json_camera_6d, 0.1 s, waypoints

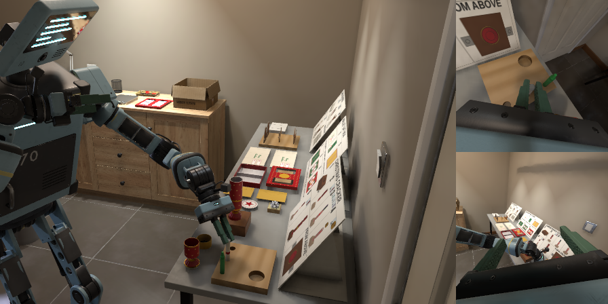R -334 -124 976, 79 -15 59, 58 -11 -81, 110. L -1 260 1143, 41 87 -27, -81 21 -55, 12. Camera 1561, 2 -92 -39
{"right": {"position": [-0.334, -0.124, 0.976], "rotation": [-0.190, -0.982, 0.001, 0.577, -0.112, -0.809], "gripper": 0.110}, "left": {"position": [-0.001, 0.260, 1.143], "rotation": [0.418, -0.450, -0.790, -0.809, 0.212, -0.548], "gripper": 0.012}}

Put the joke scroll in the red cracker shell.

{"right": {"position": [-0.335, -0.124, 0.976], "rotation": [-0.190, -0.982, 0.000, 0.577, -0.112, -0.809], "gripper": 0.110}, "left": {"position": [0.005, 0.198, 1.144], "rotation": [0.418, -0.451, -0.789, -0.808, 0.212, -0.549], "gripper": 0.008}}
